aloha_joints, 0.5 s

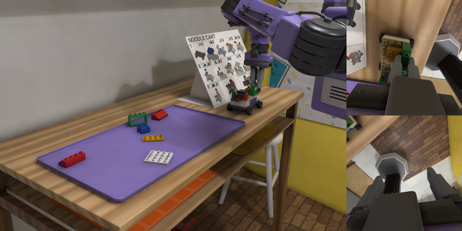R joints 161 56 43 116 -16 -112 82, 401 -257 303, 0 0 -100, 0 -100 0, 94. L joints 107 0 62 67 -37 -87 18, 543 -44 98, 0 0 -100, -91 -41 0, 14. Torso joints 705. Camera -408 861 424, 82 -47 -34, -49 -87 0
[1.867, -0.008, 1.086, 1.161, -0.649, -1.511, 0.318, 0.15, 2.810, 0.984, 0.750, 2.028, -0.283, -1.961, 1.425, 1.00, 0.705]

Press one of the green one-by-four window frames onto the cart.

[1.838, -0.019, 1.076, 1.134, -0.650, -1.500, 0.298, 0.00, 2.803, 0.980, 0.751, 2.020, -0.285, -1.959, 1.420, 1.00, 0.705]
